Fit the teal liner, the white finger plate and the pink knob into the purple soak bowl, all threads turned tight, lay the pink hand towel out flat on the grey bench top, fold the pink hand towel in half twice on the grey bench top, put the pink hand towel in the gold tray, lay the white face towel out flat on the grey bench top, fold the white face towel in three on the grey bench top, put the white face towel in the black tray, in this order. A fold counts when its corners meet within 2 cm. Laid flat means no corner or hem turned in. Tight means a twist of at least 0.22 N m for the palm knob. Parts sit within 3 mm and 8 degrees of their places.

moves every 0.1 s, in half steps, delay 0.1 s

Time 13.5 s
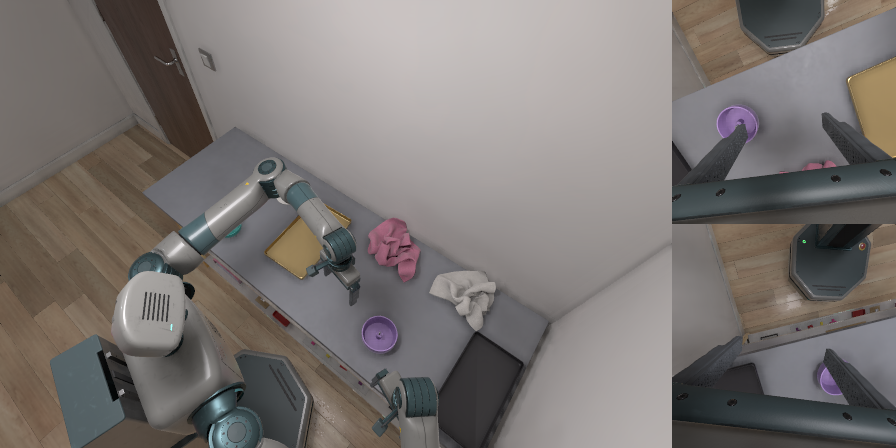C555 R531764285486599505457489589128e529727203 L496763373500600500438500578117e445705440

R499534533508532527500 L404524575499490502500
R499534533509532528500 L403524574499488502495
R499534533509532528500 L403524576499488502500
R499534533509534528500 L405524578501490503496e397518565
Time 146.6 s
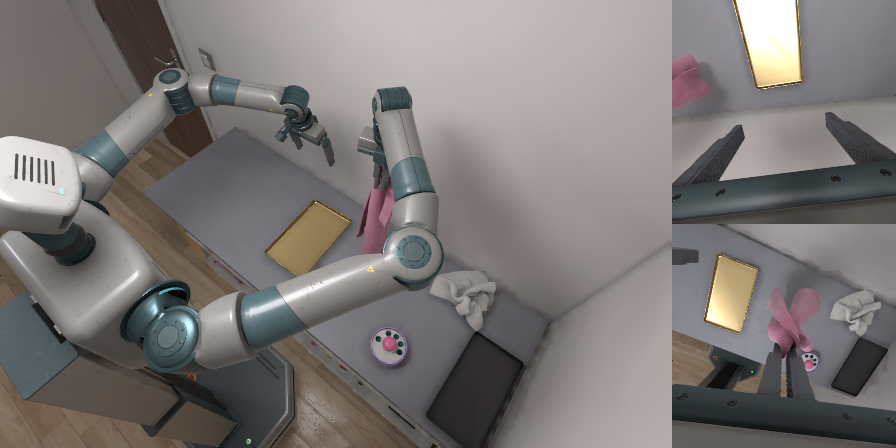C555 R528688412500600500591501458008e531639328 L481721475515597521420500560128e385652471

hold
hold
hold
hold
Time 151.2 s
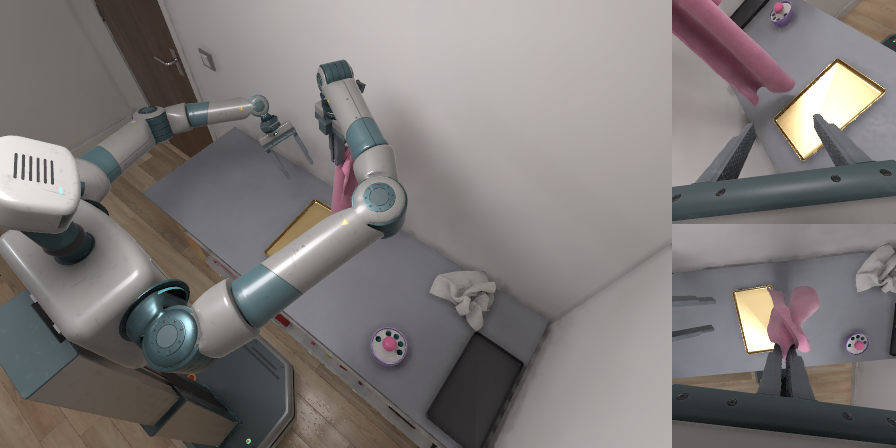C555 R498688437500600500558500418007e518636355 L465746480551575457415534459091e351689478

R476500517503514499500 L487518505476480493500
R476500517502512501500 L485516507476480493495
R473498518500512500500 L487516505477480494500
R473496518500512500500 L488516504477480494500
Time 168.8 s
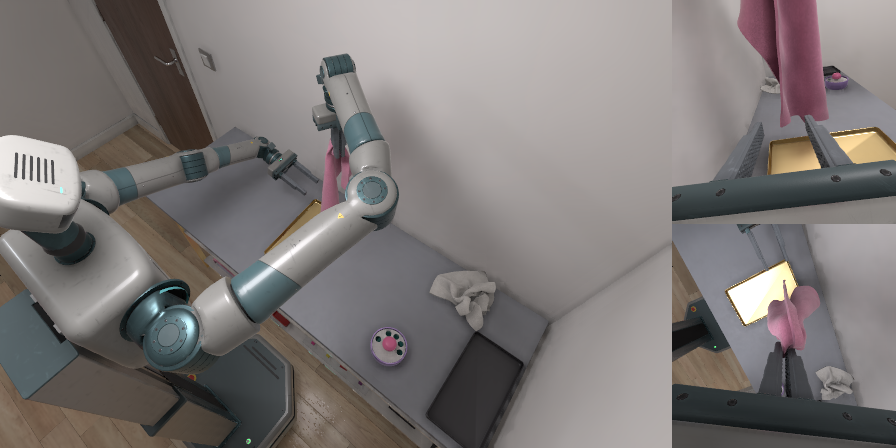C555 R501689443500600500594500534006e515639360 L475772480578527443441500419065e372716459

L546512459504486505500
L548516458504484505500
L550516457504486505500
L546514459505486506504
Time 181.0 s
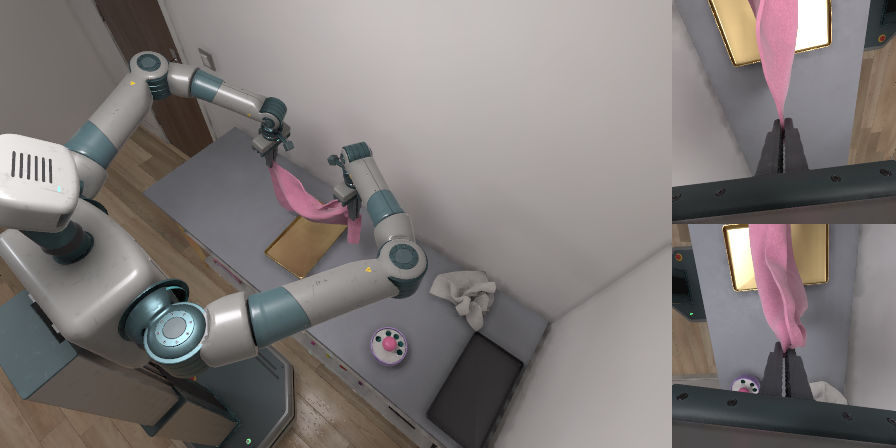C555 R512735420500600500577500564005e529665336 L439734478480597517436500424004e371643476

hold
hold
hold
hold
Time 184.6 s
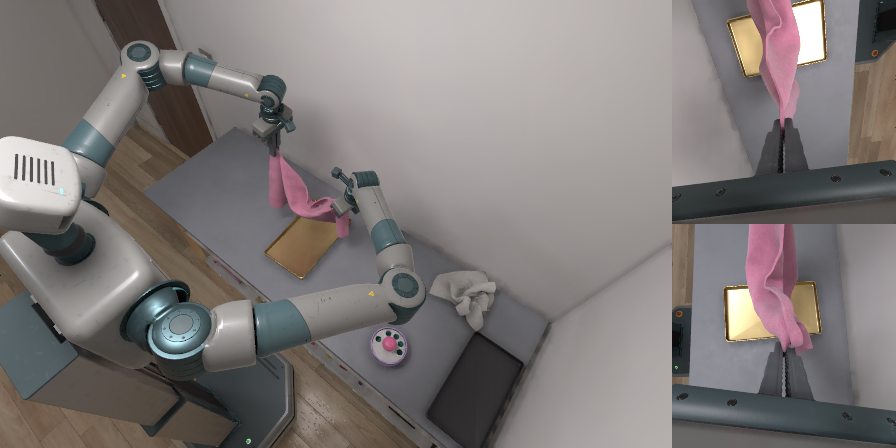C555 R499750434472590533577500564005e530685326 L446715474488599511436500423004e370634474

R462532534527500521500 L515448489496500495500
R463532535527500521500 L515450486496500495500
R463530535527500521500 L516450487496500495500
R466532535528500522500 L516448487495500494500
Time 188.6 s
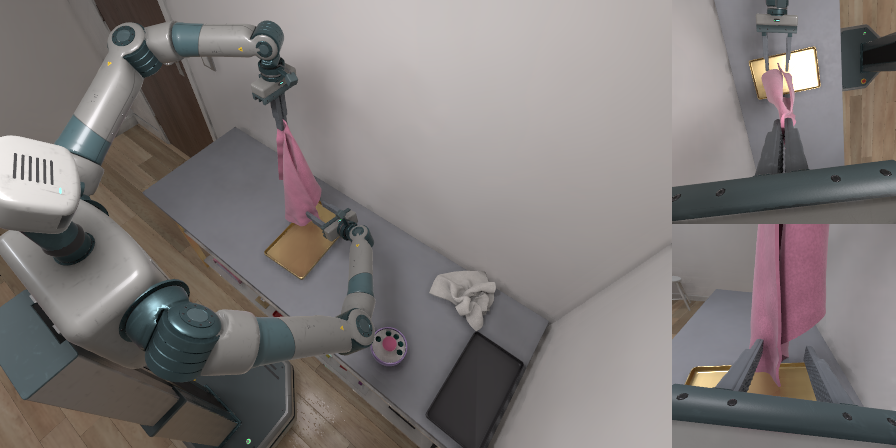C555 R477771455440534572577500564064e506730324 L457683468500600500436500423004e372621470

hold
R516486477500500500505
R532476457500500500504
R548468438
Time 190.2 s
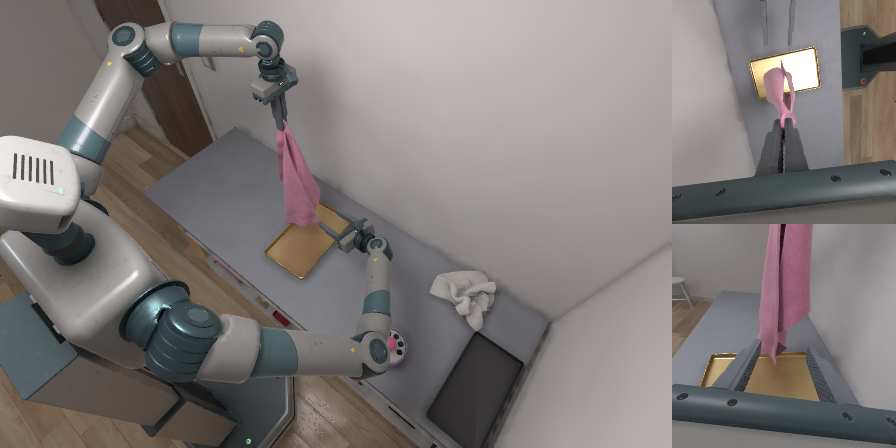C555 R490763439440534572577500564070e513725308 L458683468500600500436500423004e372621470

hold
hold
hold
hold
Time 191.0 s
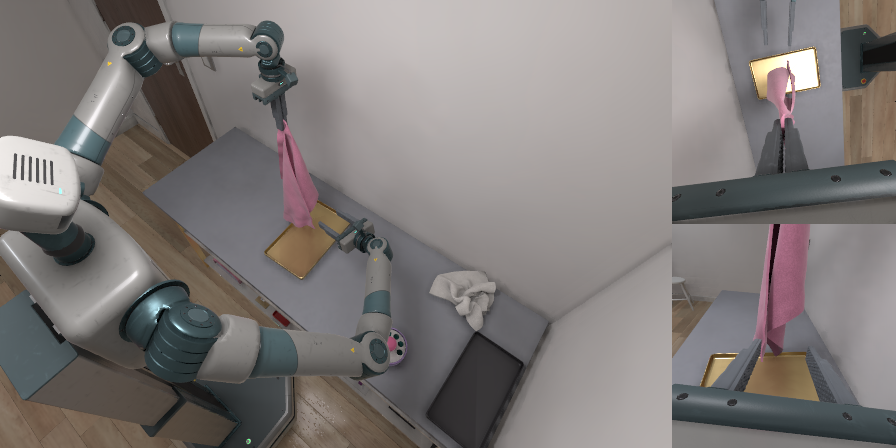C555 R490763439440534572577500564070e513725308 L458683468500600500436500423004e372621470

hold
hold
hold
hold
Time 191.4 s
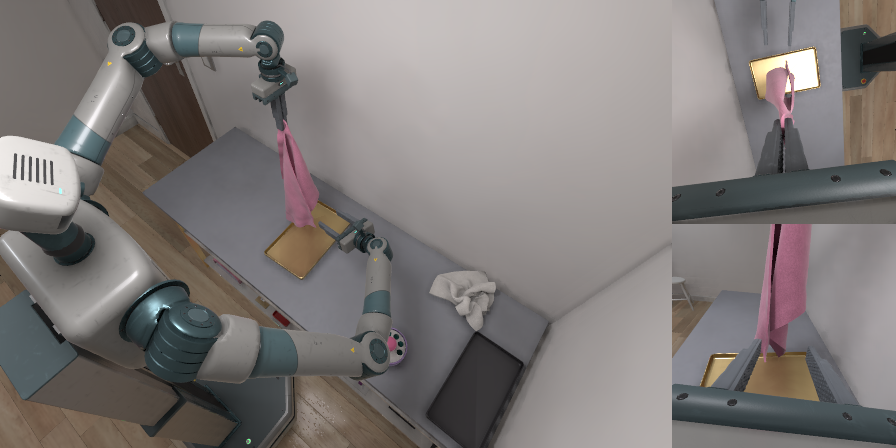C555 R490763439440534572577500564070e513725308 L458683468500600500436500423004e372621470

hold
hold
hold
hold
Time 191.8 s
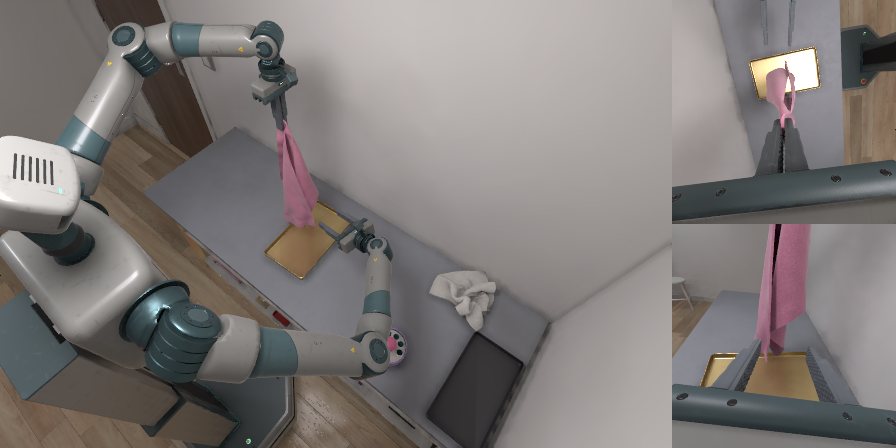C555 R490763439440534572577500564070e513725308 L458683468500600500436500423004e372621470

hold
hold
hold
hold
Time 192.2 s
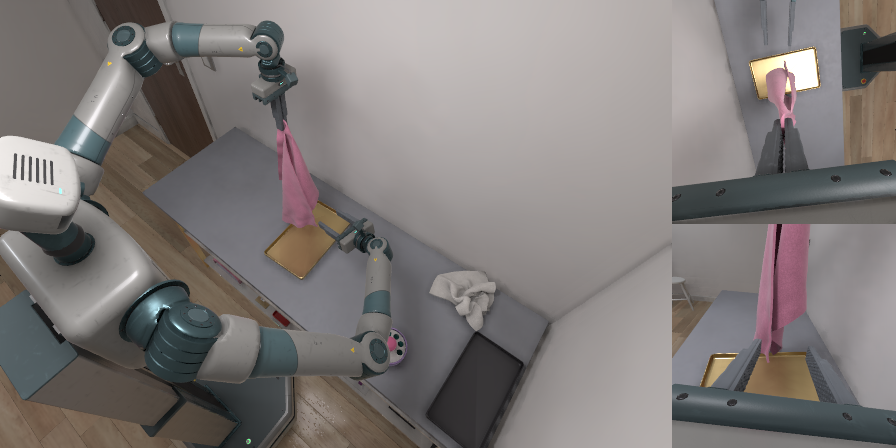C555 R490763439440534572577500564070e513725308 L458683468500600500436500423004e372621470

hold
hold
hold
hold
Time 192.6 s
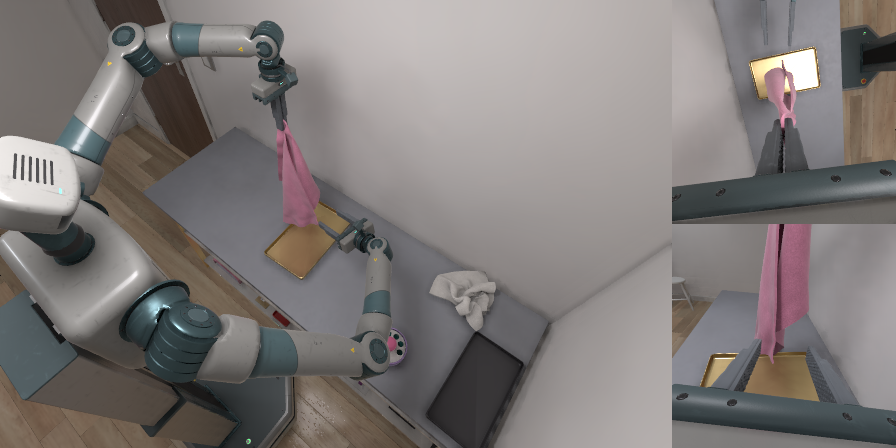C555 R490763439440534572577500564070e513725308 L458683468500600500436500423004e372621470

hold
hold
hold
hold
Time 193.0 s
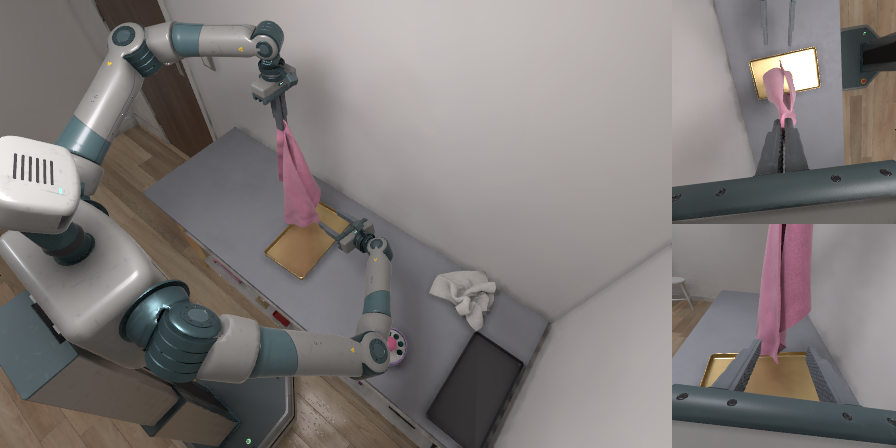C555 R490763439440534572577500564070e513725308 L458683468500600500436500423004e372621470

R497500501500500500495
R493510503502496501500
R487524508505494503487
R479544512505490506500
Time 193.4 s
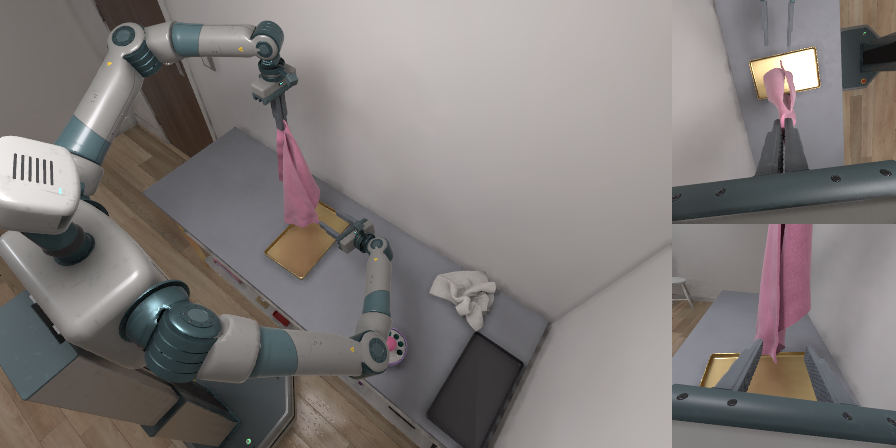C555 R490765439438533571576500565056e512726309 L458683468500600500436500423004e372621470

R472556519507490507496
R466554528505490506500
R458546536505492503500
R452536545
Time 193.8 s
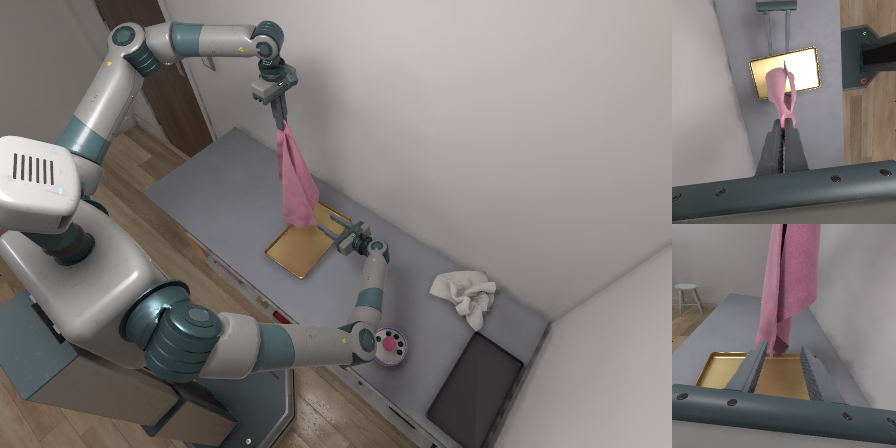C555 R485774444433528569571500570052e505732319 L458683468500600500436500423004e372621470

R450526548
R457518541
R468510529
R483506515
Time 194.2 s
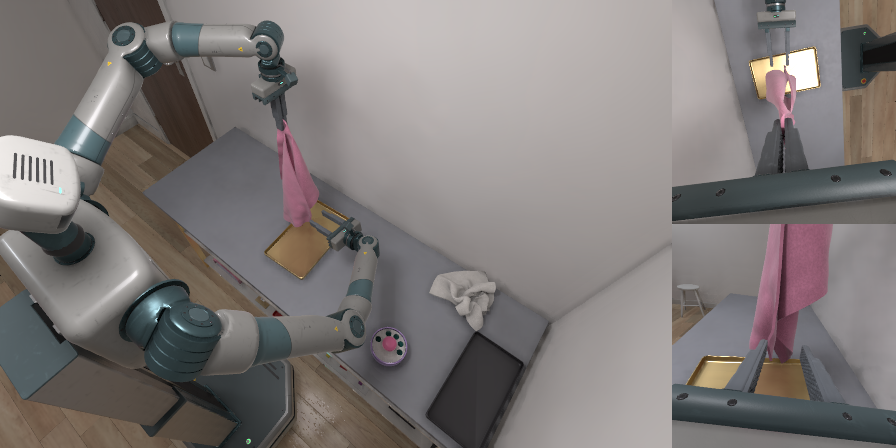C555 R477779451432527568571500571052e500734327 L457683468500600500436500423004e372621470

R491500506500500500500
hold
hold
hold
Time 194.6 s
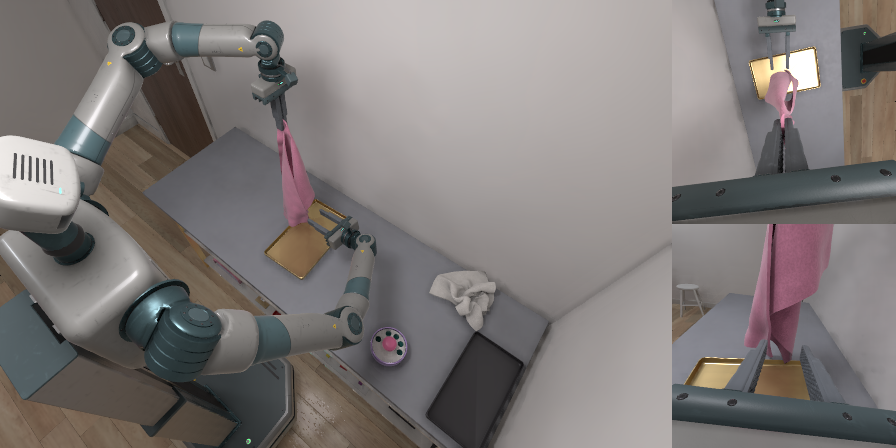C555 R477779452432527568571500571052e499735328 L458683468500600500436500423004e372621470

hold
R499498497
hold
hold
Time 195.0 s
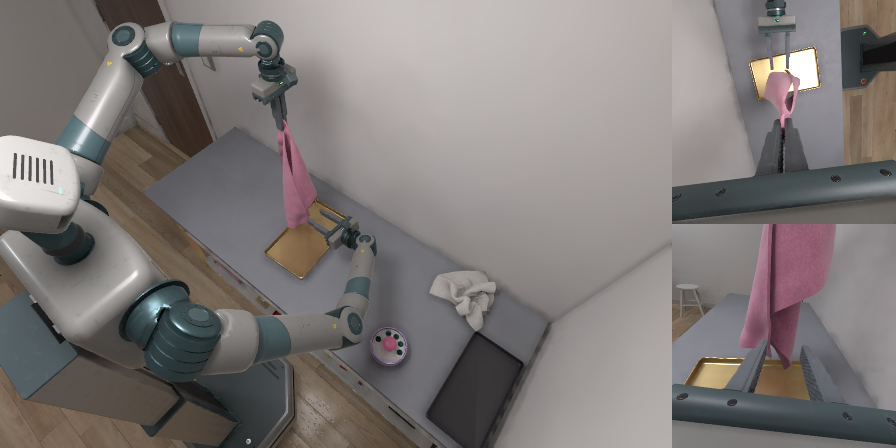C555 R477779452432527568571500571052e499735328 L457683468500600500436500423004e372621470

hold
hold
hold
hold
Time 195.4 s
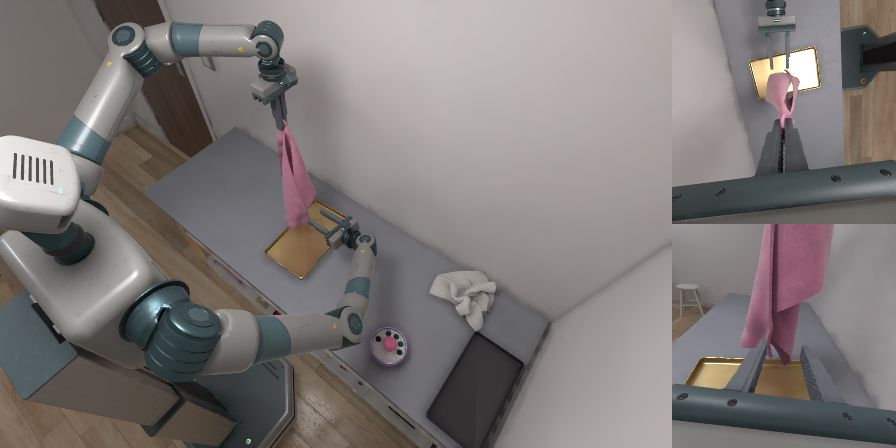C555 R477779452432527568571500571052e499735328 L457683468500600500436500423004e372621470

hold
hold
hold
hold
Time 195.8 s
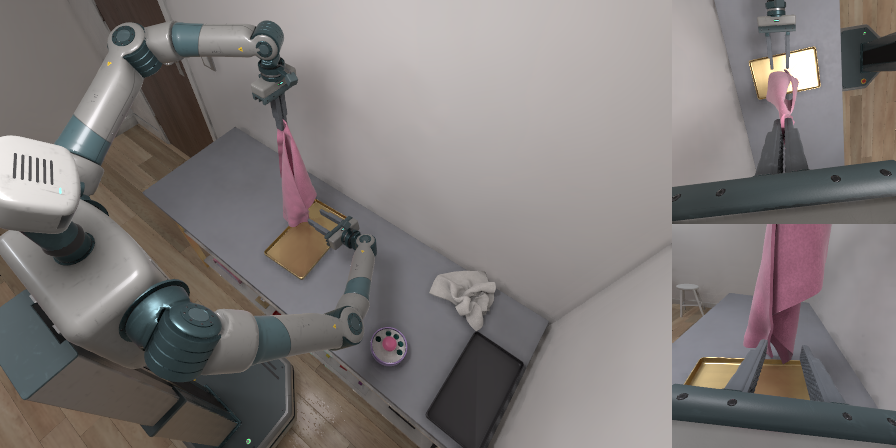C555 R477779452432527568571500571052e499735328 L457683468500600500436500423004e372621470

R498498499500500500483
hold
hold
hold
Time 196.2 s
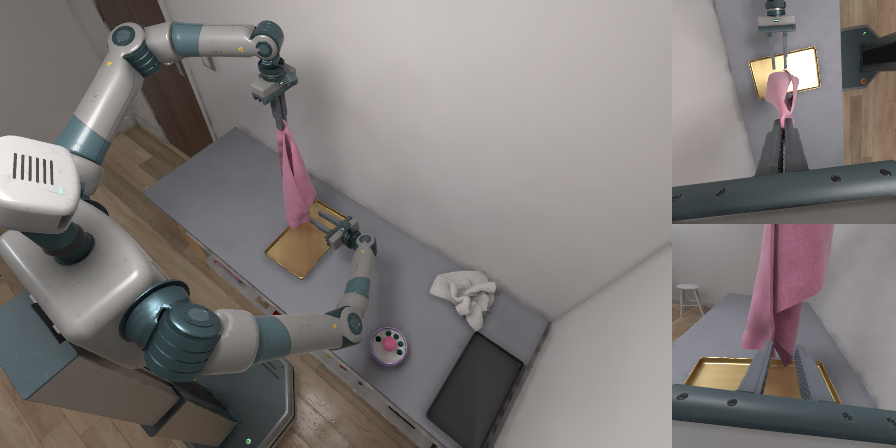C555 R477779452432527568571500571035e499735328 L457683468500600500436500423004e372621470

R498496499500500500483
hold
R498496499500500500482
hold
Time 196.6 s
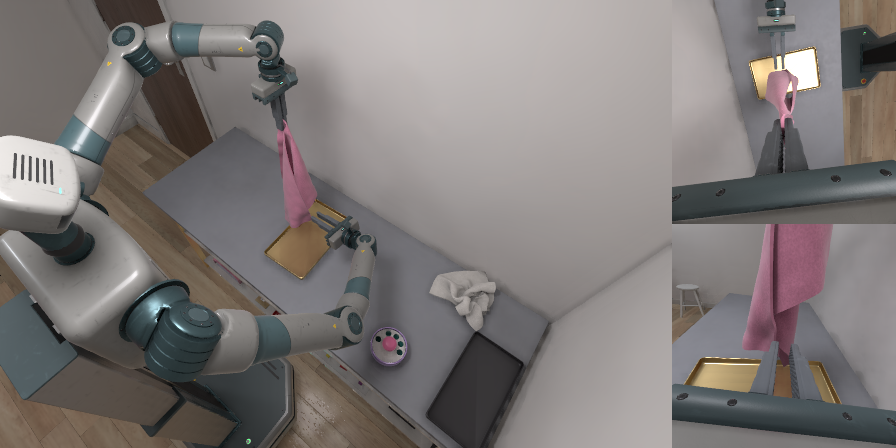C555 R477779452432527568571500571000e499735328 L457683468500600500436500423004e372621470

hold
R498498496
hold
hold
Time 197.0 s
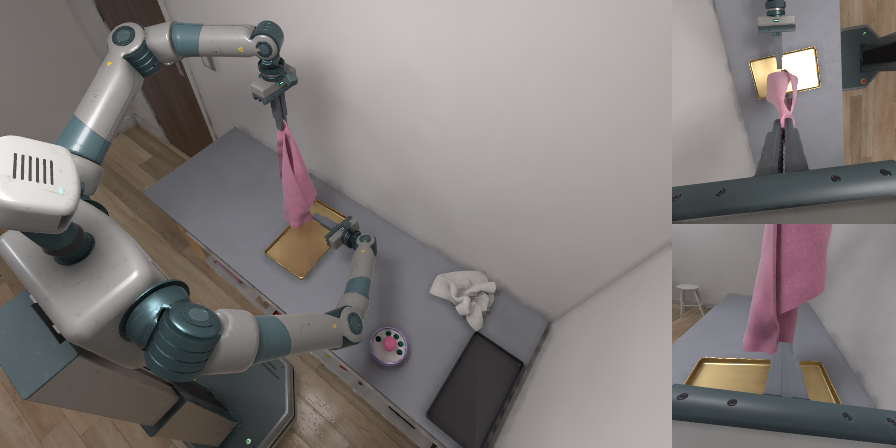C555 R477779452432527568571500571000e499735328 L457683468500600500436500423004e372621470

hold
hold
hold
hold
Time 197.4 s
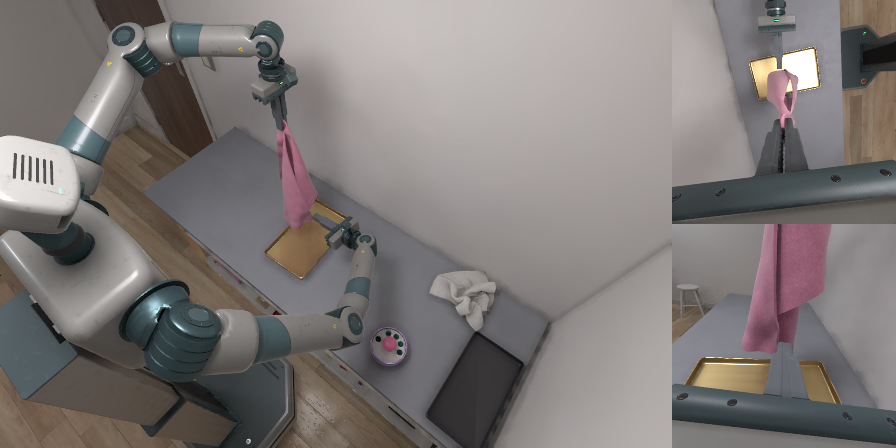C555 R477779452432527568571500571000e499735328 L457683468500600500436500423004e372621470

hold
hold
hold
hold
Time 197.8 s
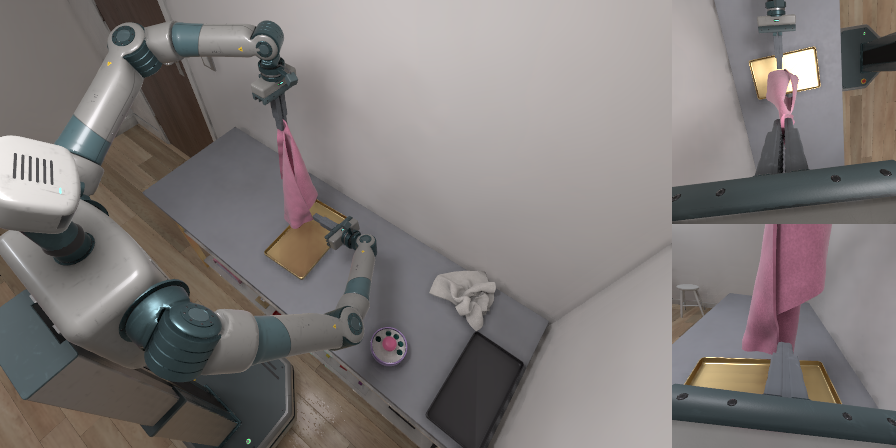C555 R477779452432527568571500571000e499735328 L457683468500600500436500423004e372621470

hold
hold
R498498499500500500540
R498498499500500500540
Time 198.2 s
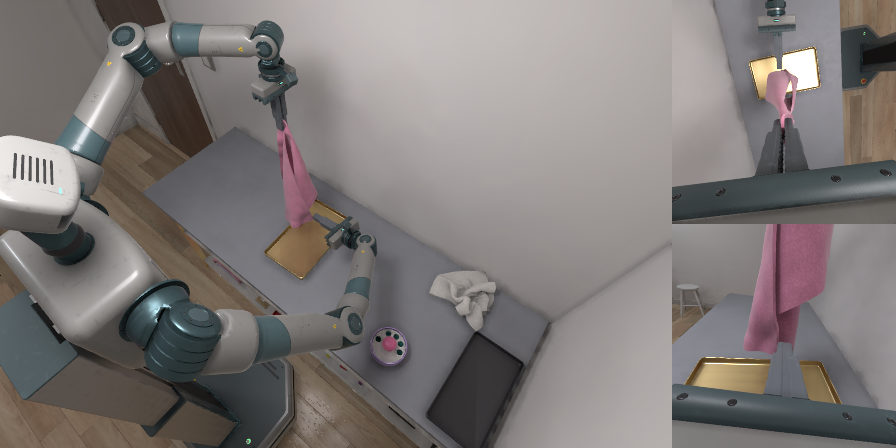C555 R477779452432527568571500571015e499735328 L457683468500600500436500423004e372621470

R498496499501500498540
R498496499501500498516
hold
hold
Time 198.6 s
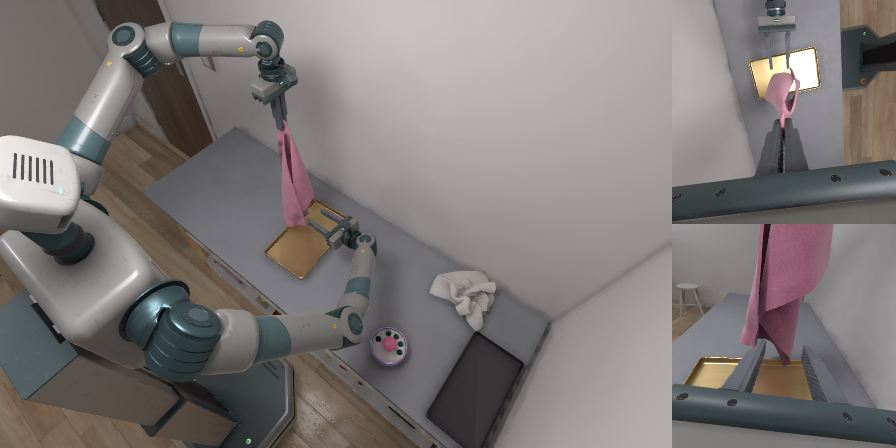C555 R477779452432527568571500571057e499735328 L457683468500600500436500423004e372621470

hold
hold
hold
hold
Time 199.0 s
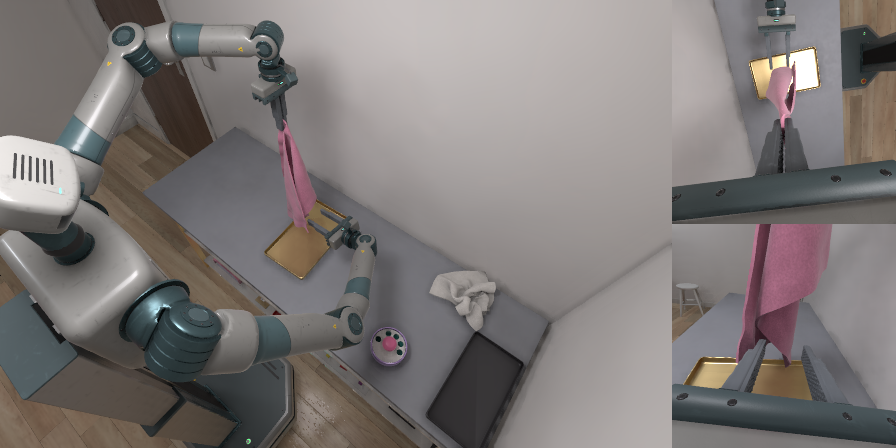C555 R477779452432527568571500571057e499735328 L457683468500600500436500423004e372621470

hold
hold
hold
hold
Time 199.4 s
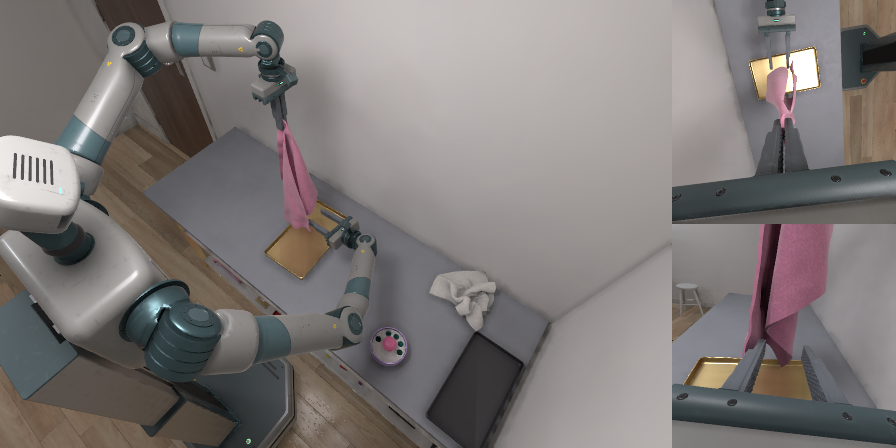C555 R477779452432527568571500571057e499735328 L457683468500600500436500423004e372621470

hold
hold
hold
hold
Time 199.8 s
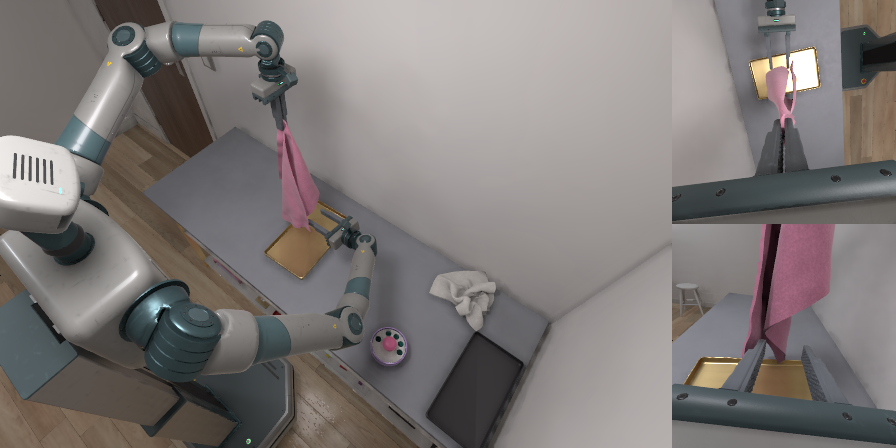C555 R477779452432527568571500571057e499735328 L457683468500600500436500423004e372621470

hold
hold
hold
hold
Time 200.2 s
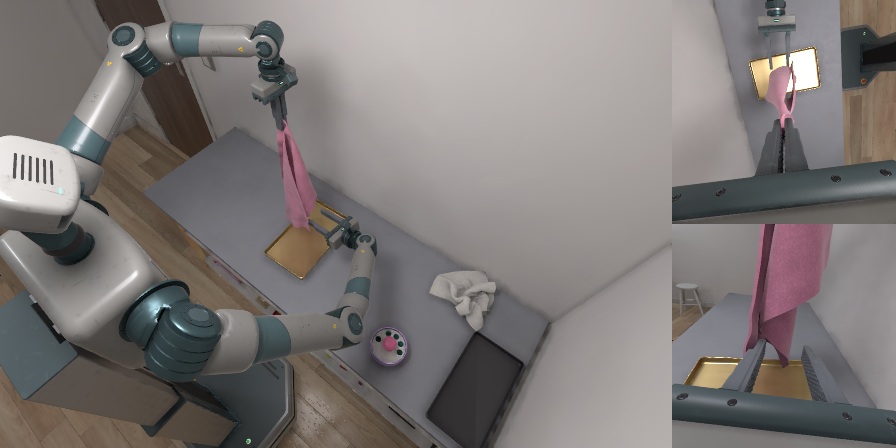C555 R477779452432527568571500571057e499735328 L457683468500600500436500423004e372621470

hold
hold
hold
hold
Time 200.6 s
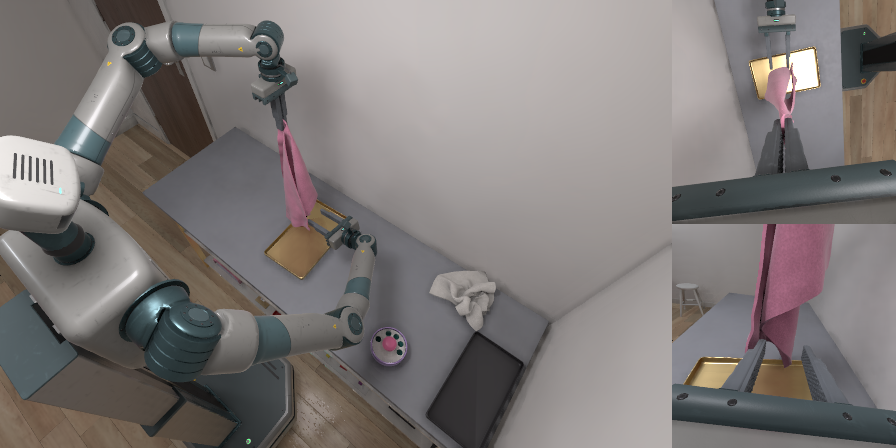C555 R477779452432527568571500571057e499735328 L457683468500600500436500423004e372621470

hold
hold
hold
hold
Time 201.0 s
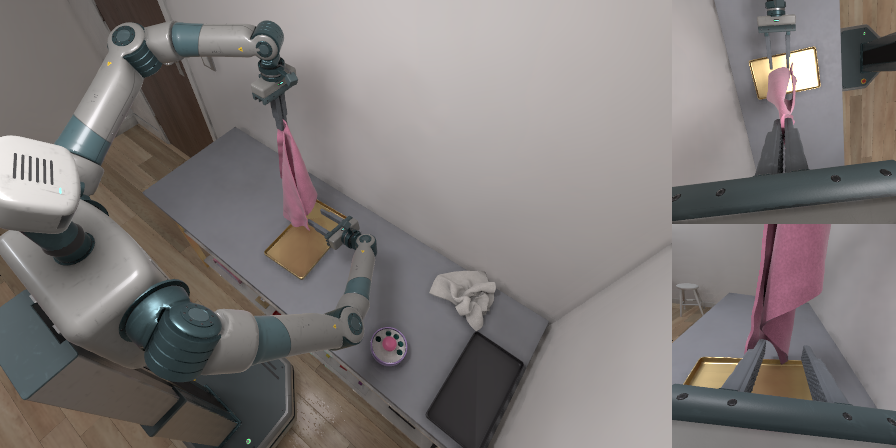C555 R477779452432527568571500571057e499735328 L457683468500600500436500423004e372621470

hold
hold
hold
hold
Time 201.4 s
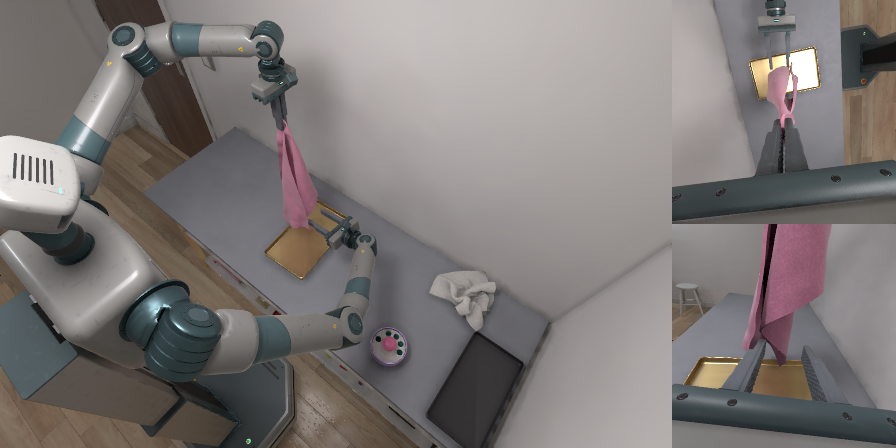C555 R477779452432527568571500571057e499735328 L457683468500600500436500423004e372621470

hold
hold
hold
hold
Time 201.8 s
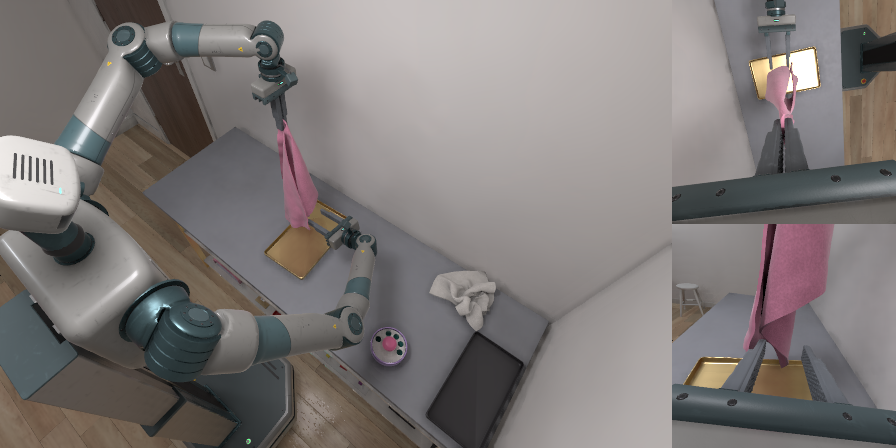C555 R477779452432527568571500571057e499735328 L457683468500600500436500423004e372621470

hold
hold
hold
hold
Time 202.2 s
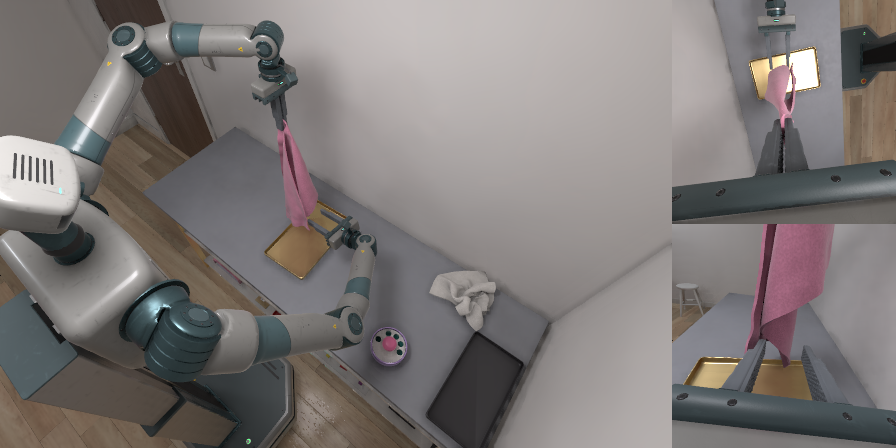C555 R477779452432527568571500571057e499735328 L457683468500600500436500423004e372621470

hold
hold
hold
hold
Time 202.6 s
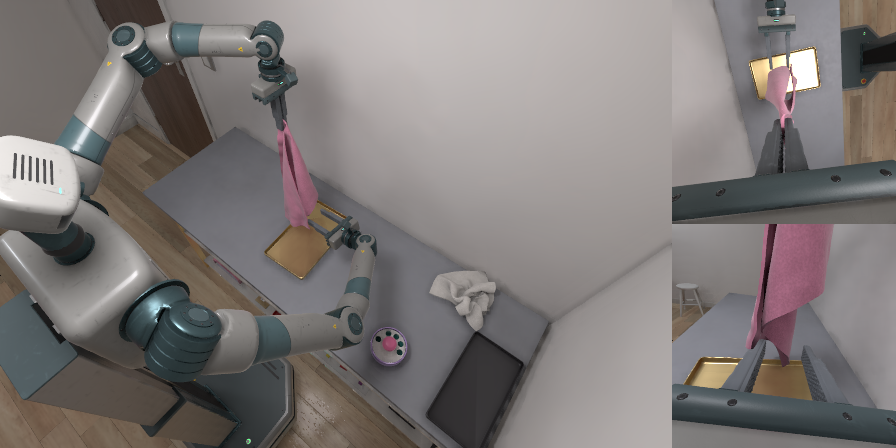C555 R477779452432527568571500571057e499735328 L457683468500600500436500423004e372621470

hold
hold
hold
hold
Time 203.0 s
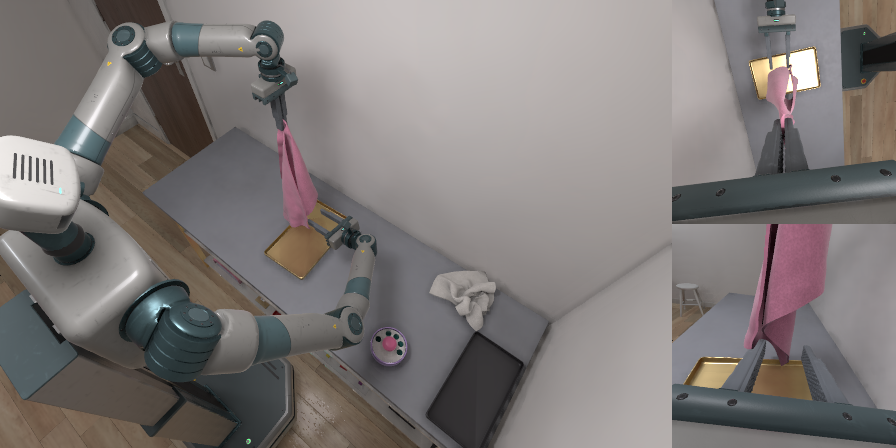C555 R477779452432527568571500571057e499735328 L457683468500600500436500423004e372621470

hold
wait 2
R510492482500500500506
R521488466500500500513
R530484453
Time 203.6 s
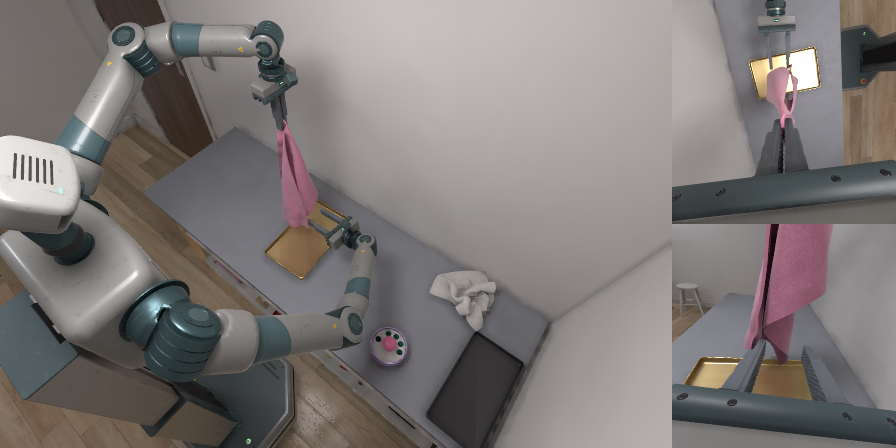C555 R478779451432528568571500571070e501734325 L457683468500600500436500423004e372621470

R531482448500500500507
R531482448
R530482453
R519486469
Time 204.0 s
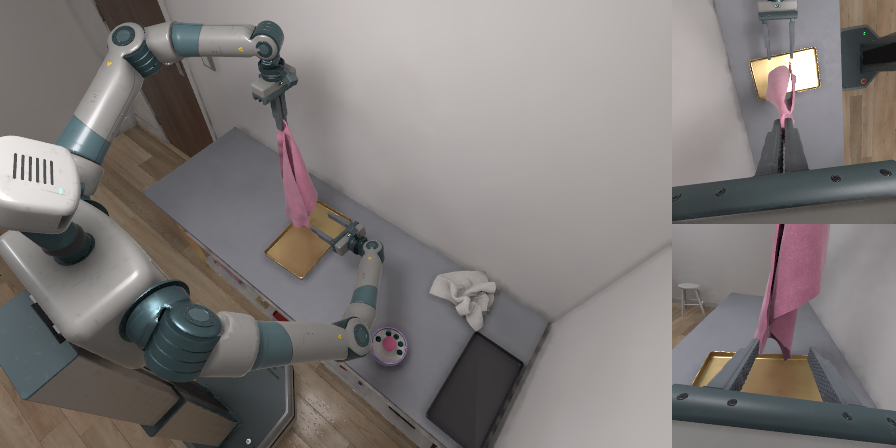C555 R484776442432528568571500570077e505733317 L458683468500600500436500423004e372621470

hold
R501496496
hold
hold
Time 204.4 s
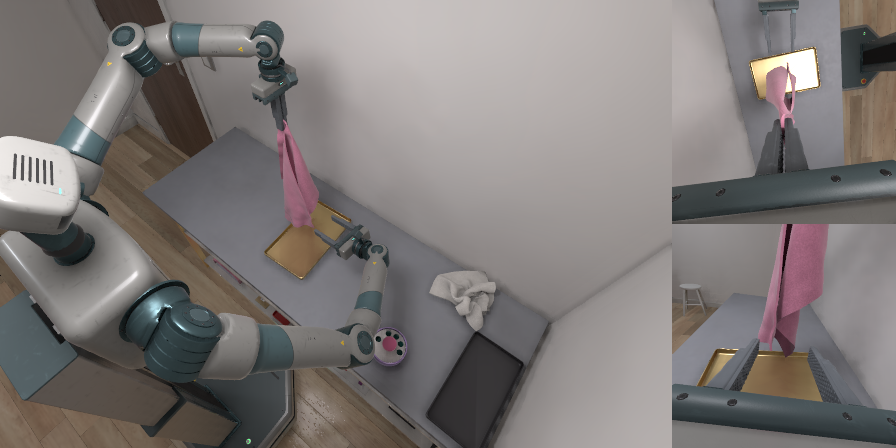C555 R486775440432528568571500570077e505732315 L458683468500600500436500423004e372621470

hold
hold
hold
hold
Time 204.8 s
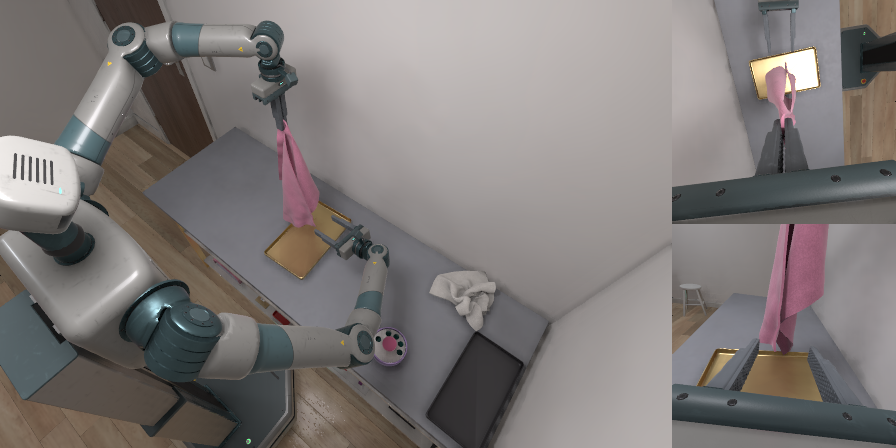C555 R486775440432528568571500571077e505732315 L458683468500600500436500423004e372621470

hold
hold
hold
hold
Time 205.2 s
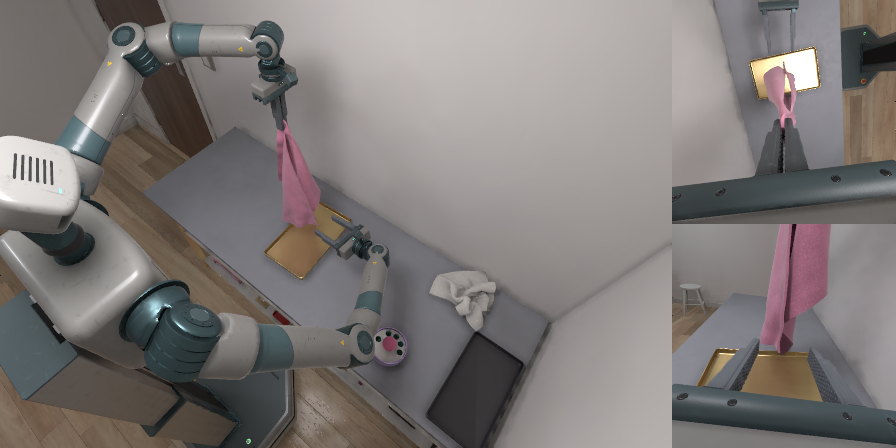C555 R486775440432528568571500571077e505732315 L458683468500600500436500423004e372621470

hold
hold
hold
hold
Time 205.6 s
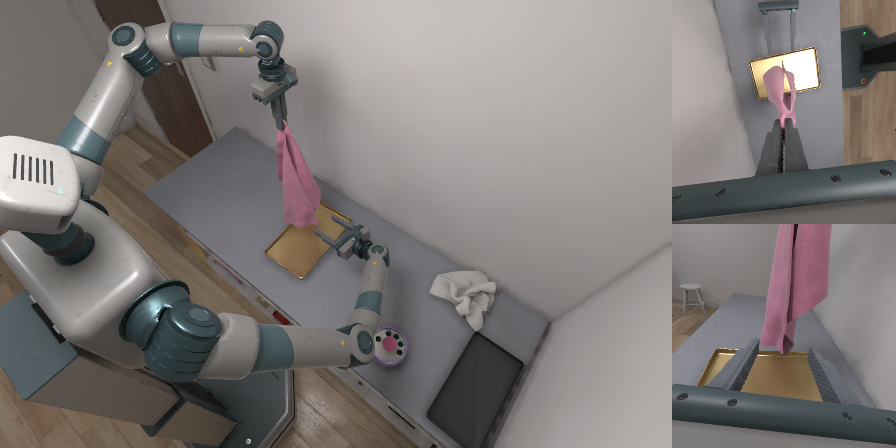C555 R486775440432528568571500571077e505732315 L458683468500600500436500423004e372621470

hold
hold
hold
hold
hold
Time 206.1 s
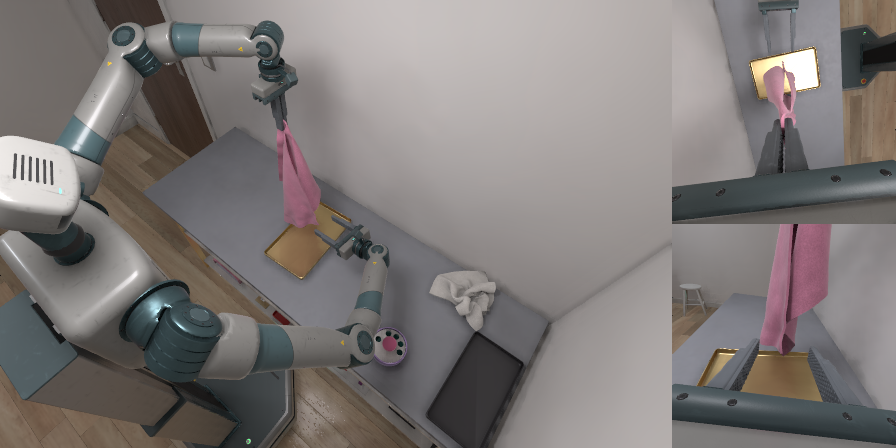C555 R486775440432528568571500571077e505732315 L458683468500600500436500423004e372621470

hold
hold
hold
hold
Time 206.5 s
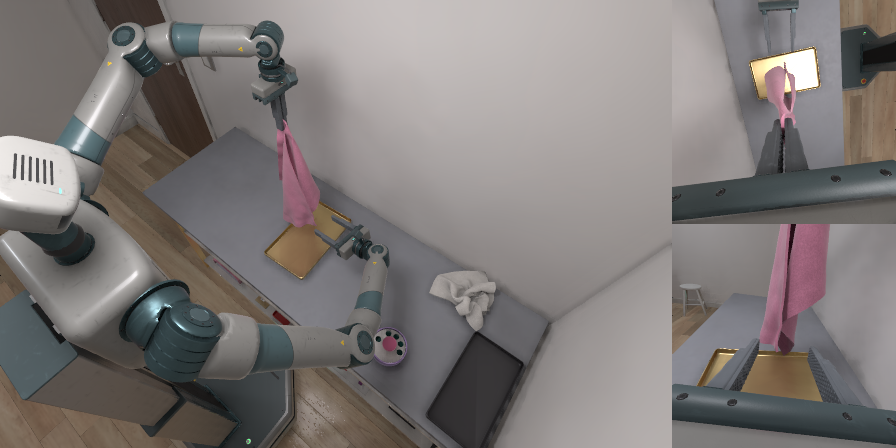C555 R486775440432528568571500571077e505732315 L458683468500600500436500423004e372621470

hold
hold
hold
hold
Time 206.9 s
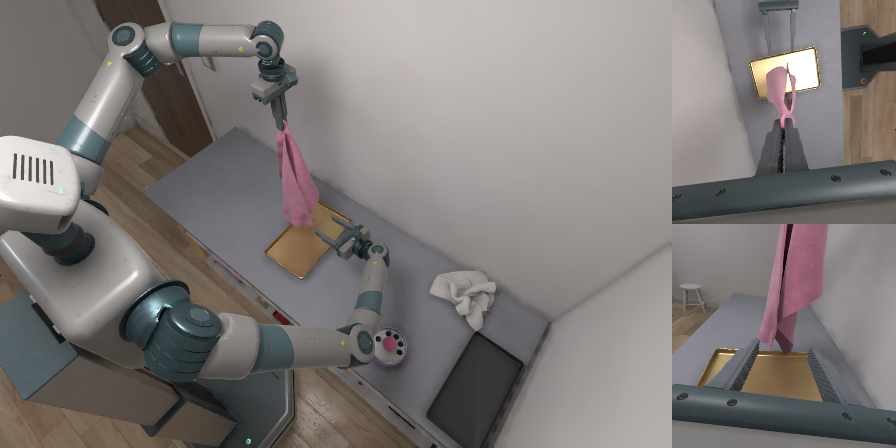C555 R486775440432528568571500571077e505732315 L458683468500600500436500423004e372621470

hold
hold
hold
hold
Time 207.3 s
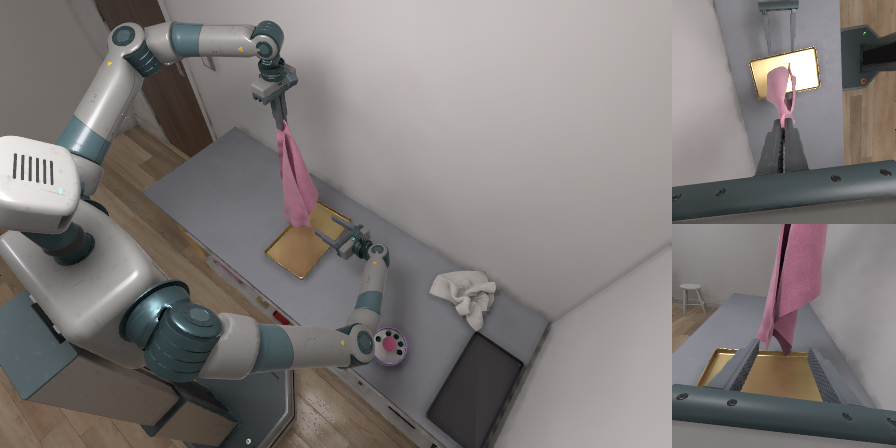C555 R486775440432528568571500571077e505732315 L458683468500600500436500423004e372621470

hold
hold
hold
hold
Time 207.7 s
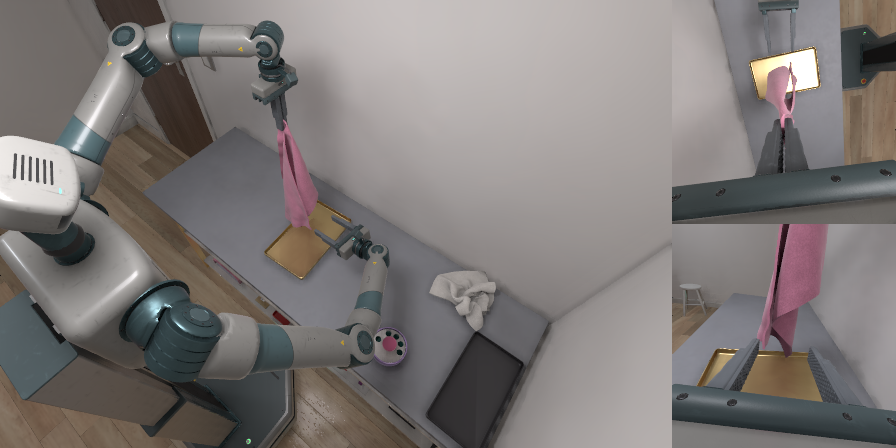C555 R486775440432528568571500571077e505732315 L458683468500600500436500423004e372621470

hold
hold
hold
hold
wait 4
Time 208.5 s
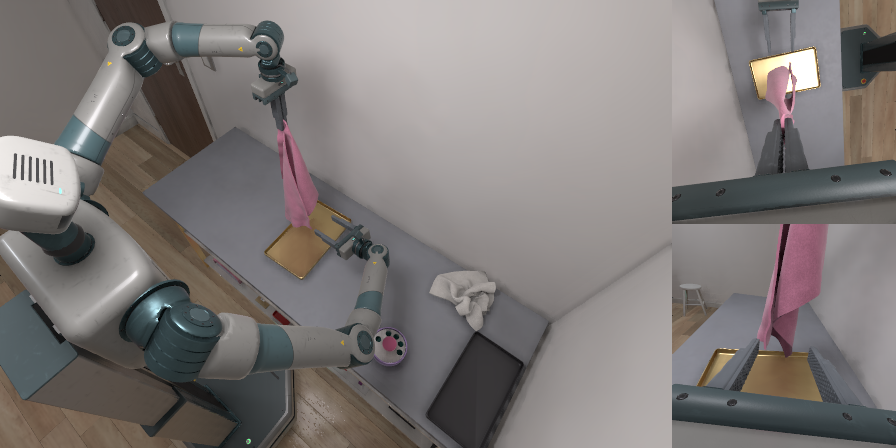C555 R486775440432528568571500571077e505732315 L458683468500600500436500423004e372621470

hold
hold
hold
hold
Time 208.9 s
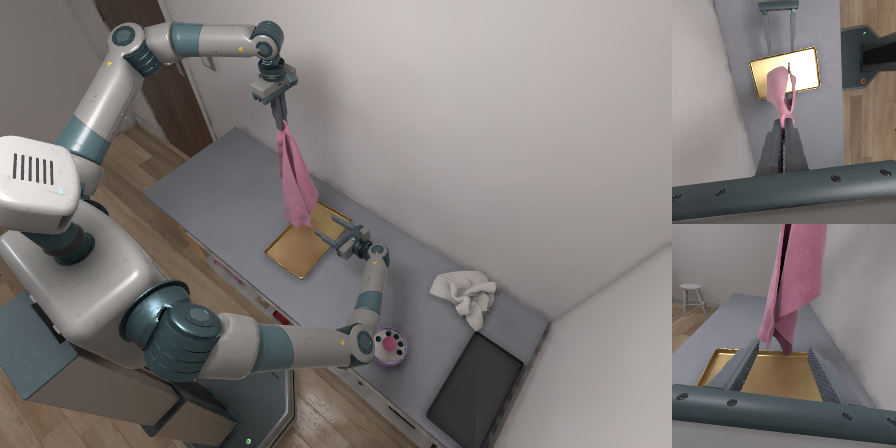C555 R486775440432528568571500571077e505732315 L458683468500600500436500423004e372621470

hold
hold
hold
hold
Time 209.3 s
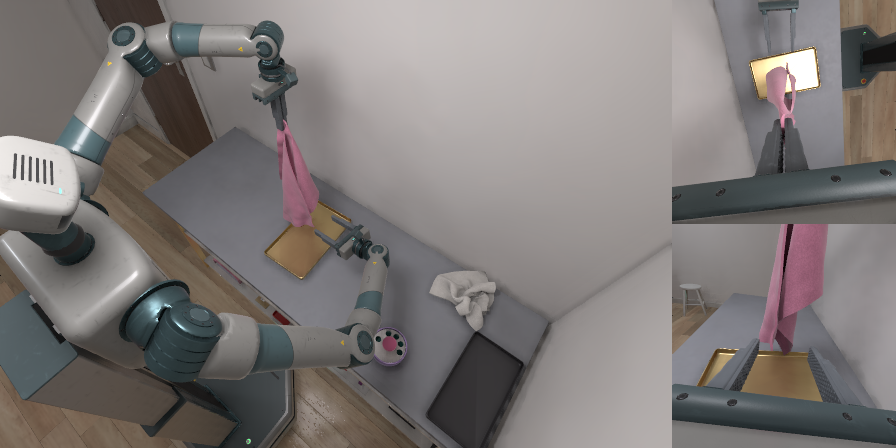C555 R486775440432528568571500571077e505732315 L458683468500600500436500423004e372621470

hold
hold
hold
hold
